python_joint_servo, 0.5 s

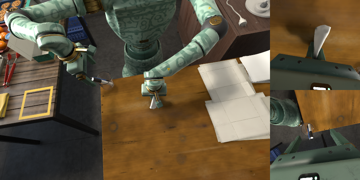R joints 129 60 -94 110 151 -113 -2, 490 -258 227, 0 20 -98, 100 0 0, 100. L joints 106 4 -104 74 121 -92 87, 561 -12 15, -1 1 -100, -16 -99 -1, 9. Torso joints 173. Camera 834 -72 713, -43 -4 -90, 13 99 -11
right.servo_j([2.259, 1.053, -1.633, 1.912, 2.629, -1.974, -0.030])
right.gripper.move(0.100)
left.servo_j([1.858, 0.077, -1.819, 1.293, 2.120, -1.606, 1.526])
left.gripper.move(0.009)
torso.move(0.173)

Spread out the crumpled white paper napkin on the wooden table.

left.servo_j([1.858, 0.077, -1.818, 1.292, 2.122, -1.607, 1.526])
left.gripper.move(0.004)
